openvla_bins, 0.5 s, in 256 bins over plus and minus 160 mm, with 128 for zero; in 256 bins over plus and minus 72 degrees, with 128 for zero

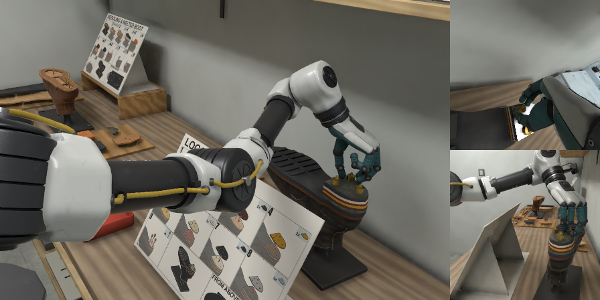R 271 52 876, -4 90 44, 98 12 -15, 20, tips 15 29 124, 23 64 125, 6 64 125, -10 40 66, -21 40 58. Base. Camera 658, 4 -90 -44

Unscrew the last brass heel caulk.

128 128 128 128 128 128 30 128 132 128 128 125 128 128 125 128 128 128 128 128 128 128 128 128 128
